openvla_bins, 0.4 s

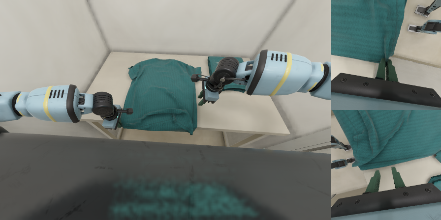R 182 -51 569, -13 40 91, 7 -91 41, 33. L -251 80 600, -7 50 87, -7 86 -50, 5. Base. Camera 1372, 0 -53 -85

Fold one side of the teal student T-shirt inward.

113 133 125 125 129 127 85 128 128 128 128 128 128 16 128 128 128
